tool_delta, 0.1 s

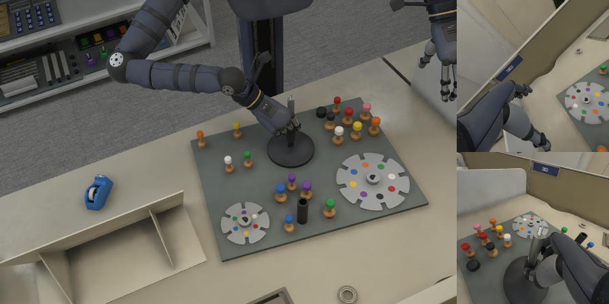R 77 922 839, 34 89 31, 67 0 -74, 11, tips 16 30 124, 16 66 125, 6 45 62, -10 43 56, -22 42 51. L 405 742 783, 0 100 0, -21 0 98, 96, tips 15 12 123, 21 -106 124, 4 -106 125, -13 -107 122, -28 -104 102. Camera 1045, -8 77 63, 99 10 0

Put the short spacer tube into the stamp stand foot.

R488500522500500500489t502517494i502483495m500500500r500500500l500500500 L500500500
